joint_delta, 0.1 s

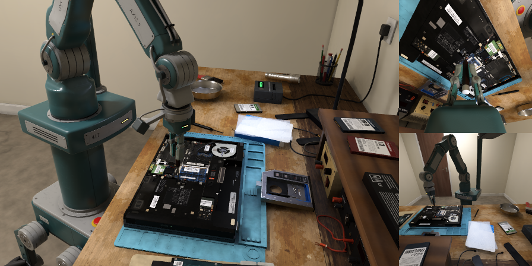R joints 10 26 111 0 44 -83, 477 -77 124, -1 0 -100, -96 28 1, 9. Camera 847 -595 540, -45 75 -49, 85 53 3

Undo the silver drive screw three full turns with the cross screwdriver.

R499498504499498712491
